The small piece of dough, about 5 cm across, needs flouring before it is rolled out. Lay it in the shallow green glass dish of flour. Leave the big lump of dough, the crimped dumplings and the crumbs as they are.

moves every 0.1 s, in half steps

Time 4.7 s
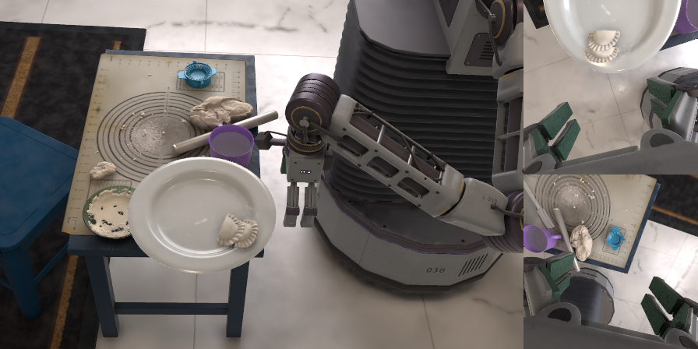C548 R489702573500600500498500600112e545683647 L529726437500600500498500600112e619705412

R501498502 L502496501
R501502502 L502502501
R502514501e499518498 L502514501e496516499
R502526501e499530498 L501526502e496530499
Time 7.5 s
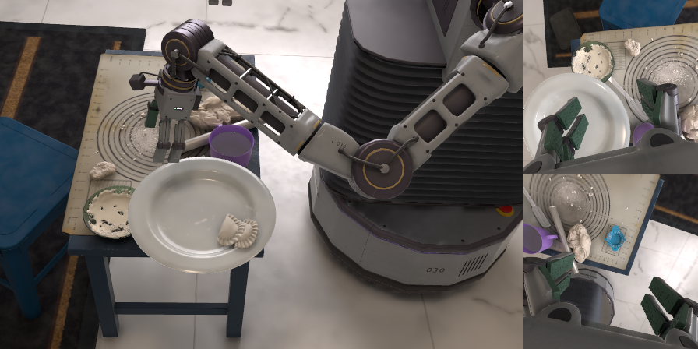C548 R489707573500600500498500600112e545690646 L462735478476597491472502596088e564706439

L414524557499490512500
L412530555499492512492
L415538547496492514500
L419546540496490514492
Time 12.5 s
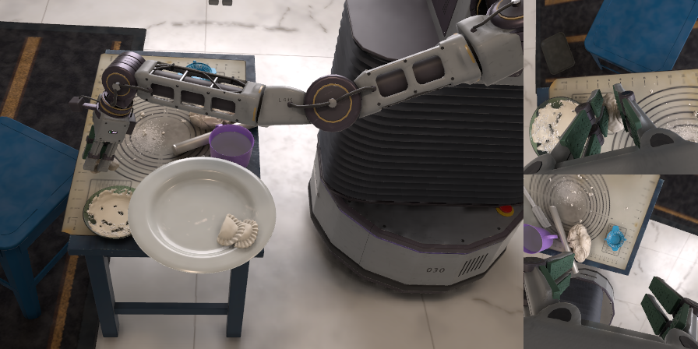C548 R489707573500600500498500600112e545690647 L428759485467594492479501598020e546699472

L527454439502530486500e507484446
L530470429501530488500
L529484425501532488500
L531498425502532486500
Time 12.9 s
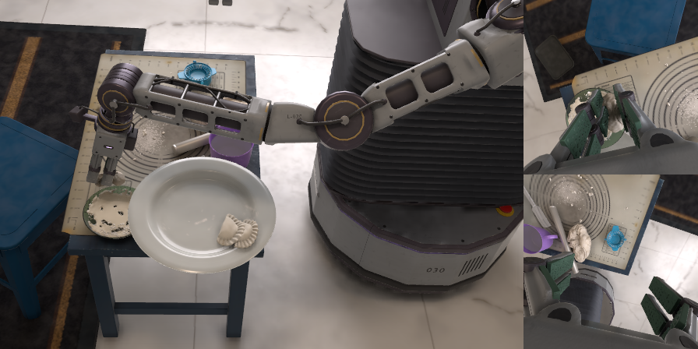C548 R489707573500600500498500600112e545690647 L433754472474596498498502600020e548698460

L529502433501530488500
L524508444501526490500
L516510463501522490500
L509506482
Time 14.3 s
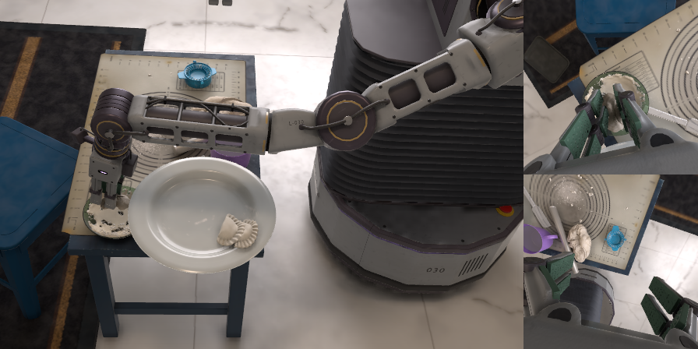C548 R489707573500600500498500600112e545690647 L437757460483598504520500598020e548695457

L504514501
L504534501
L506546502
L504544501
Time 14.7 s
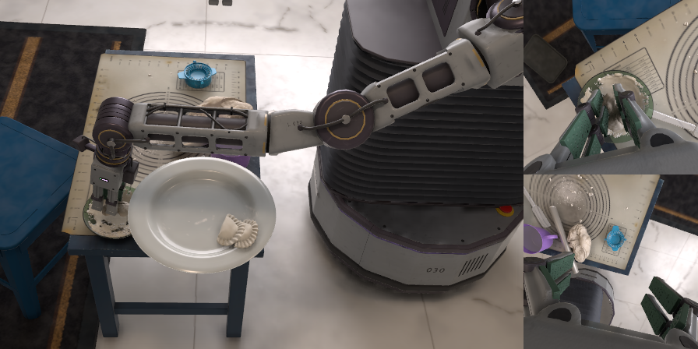C548 R489707573500600500498500600112e545690647 L437764460483599504520499598020e548696459

L504532501
L504516501
L504504501
hold
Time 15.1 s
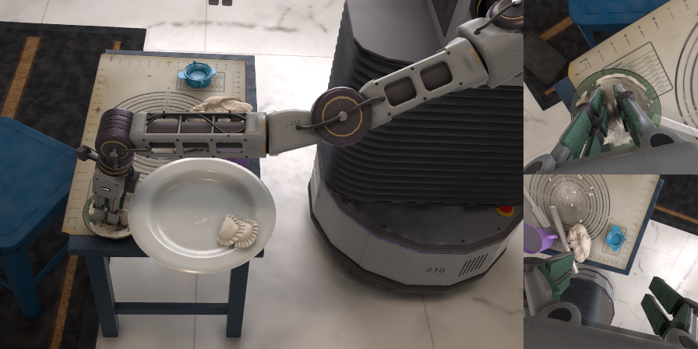C548 R489707573500600500498500600112e545690647 L437769460483598504520500598020e547696461

hold
hold
hold
hold
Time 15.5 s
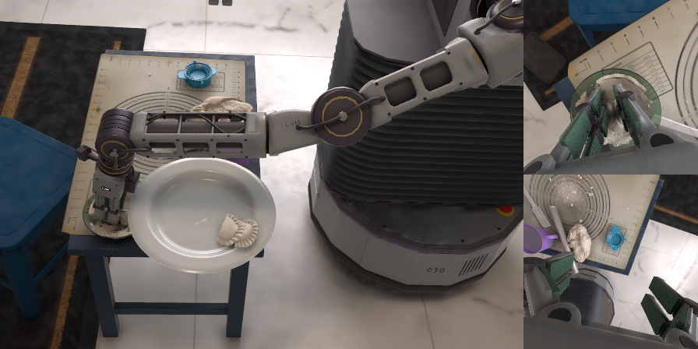C548 R489707573500600500498500600112e545690647 L437769460483598504520500598020e547696461

L506496500
hold
L504498501
hold
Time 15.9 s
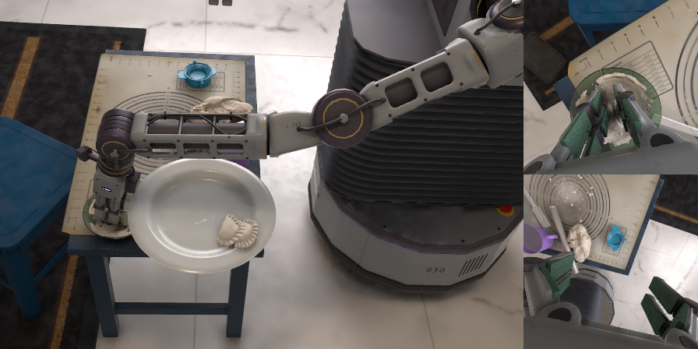C548 R489707573500600500498500600112e545690647 L437769460483598504520500598020e547697461

hold
hold
L504496501500500500517
hold
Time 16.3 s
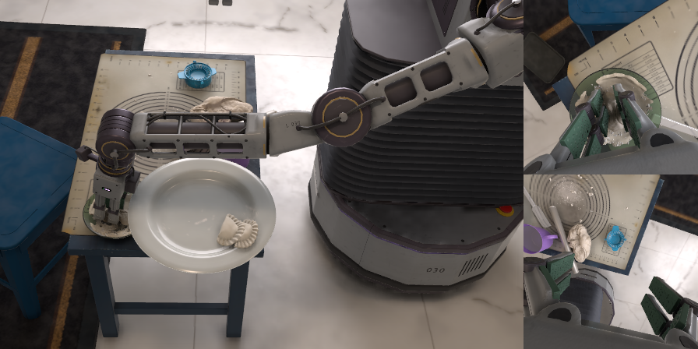C548 R489707573500600500498500600112e545690647 L437769460483598504520500598022e547696461

hold
hold
hold
L504484499
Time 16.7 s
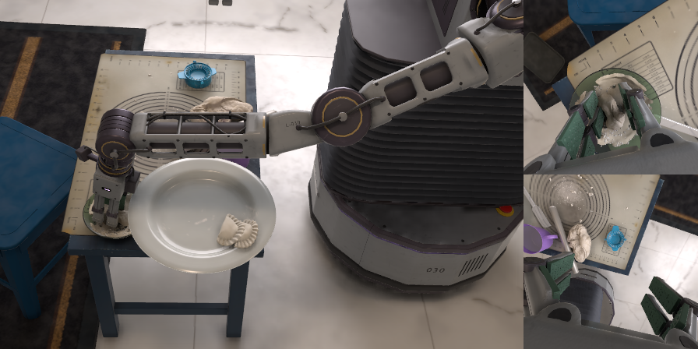C548 R489707573500600500498500600112e545690647 L437769460483598504520500598037e547696461

L504466499
L504440501
L505414504500500500540
L503398503500500500540
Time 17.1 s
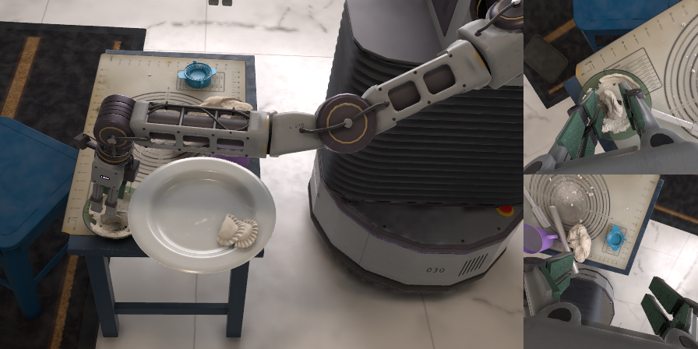C548 R489707573500600500498500600112e545690647 L438758460483598504520500598037e549696456

L503396503500500500540
L501406502500500500540
L502422501500500500540e489468495
L502450501501500498540e490470499
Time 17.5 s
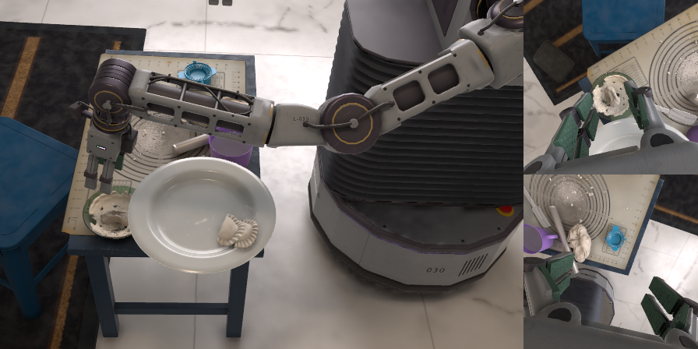C548 R489707573500600500498500600112e545690647 L438740460483598503520500598063e549692452

L502474501500500500540e493486504
L502492501500500500529e493496509
hold
hold
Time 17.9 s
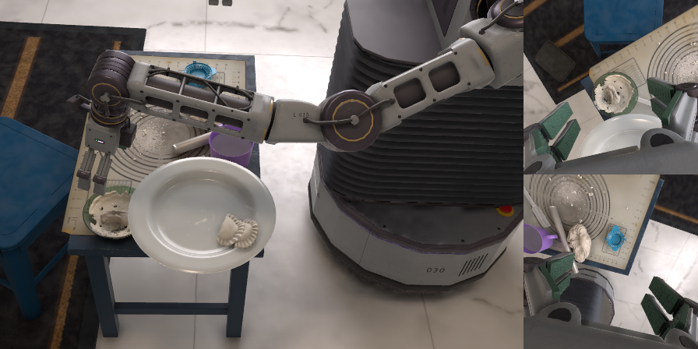C548 R489708573500600500498500600112e545690647 L438737460483598503520500598112e548690452

L503496503
hold
hold
hold
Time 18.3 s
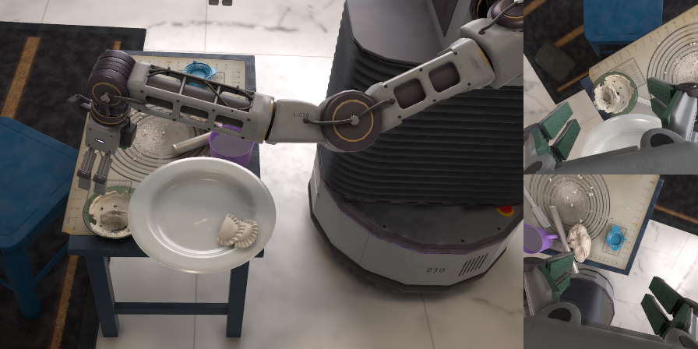C548 R489707573500600500498500600112e545690647 L438737460483598503520500598112e548690452

hold
hold
hold
hold
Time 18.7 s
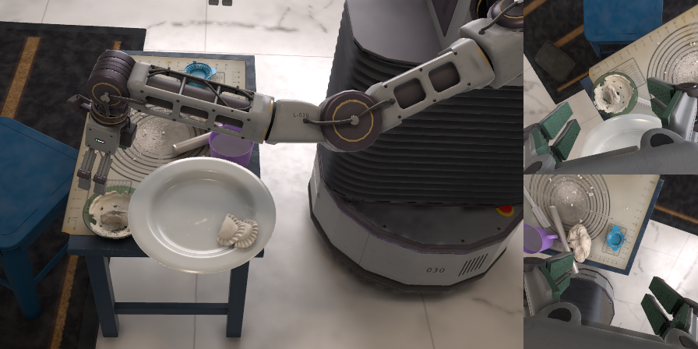C548 R489707573500600500498500600112e545690647 L438737460483598503520500598112e548690452

hold
hold
hold
hold
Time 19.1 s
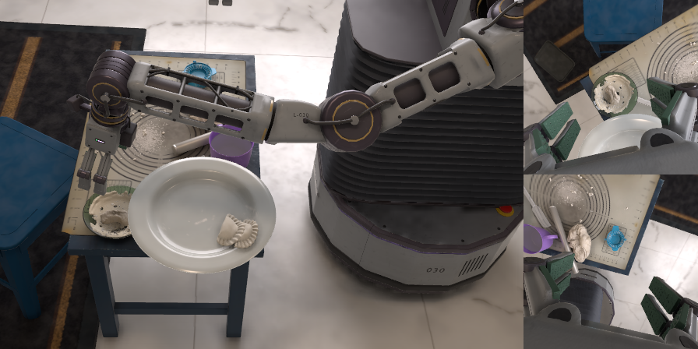C548 R489707573500600500498500600112e545690647 L438737460483598503520500598112e548690452

hold
hold
hold
hold
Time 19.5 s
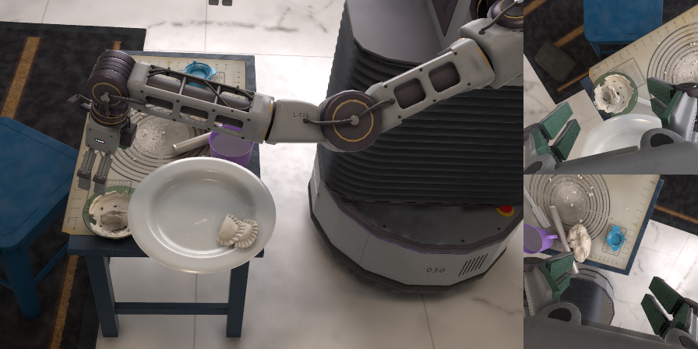C548 R489707573500600500498500600112e545690647 L438737460483598503520500598112e548690452

hold
hold
hold
hold
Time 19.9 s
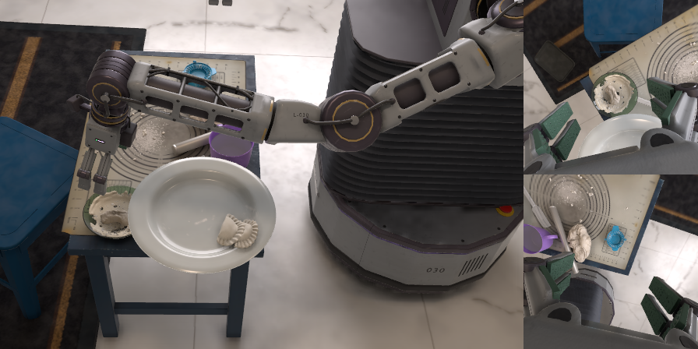C548 R489707573500600500498500600112e545690647 L438737460483598503520500598112e548690452

hold
hold
hold
hold
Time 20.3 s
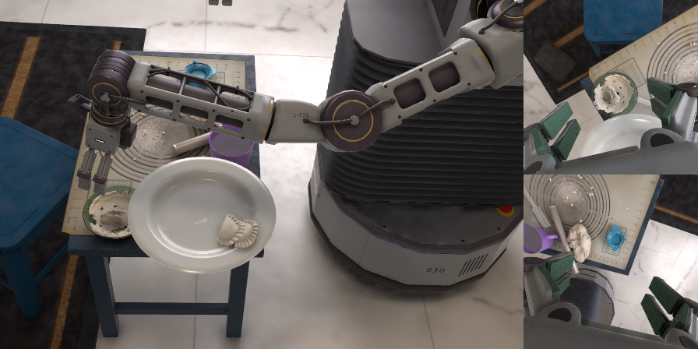C548 R489707573500600500498500600112e545690647 L438737460483598503520500598112e548690452

hold
hold
hold
hold
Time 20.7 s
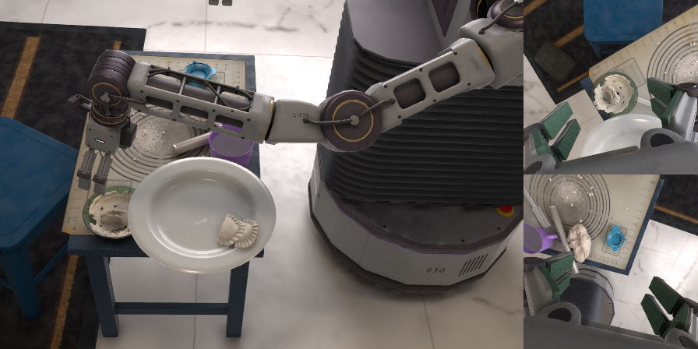C548 R489707573500600500498500600112e545690647 L438737460483598503520500598112e548690452

done
